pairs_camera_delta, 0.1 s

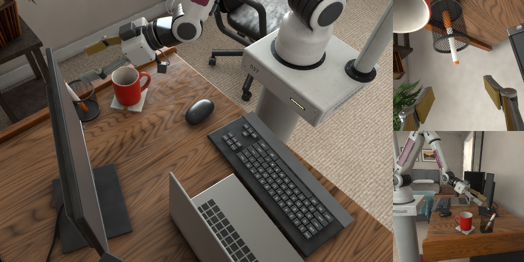R -273 -172 887, -91 28 31, 6 82 -57, 88. Camera 843, 4 -57 -82

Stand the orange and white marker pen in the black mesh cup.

position x=+17 y=-14 z=-21 rotation rx=-0.4 ry=-0.3 rz=+0.2 grip=+40
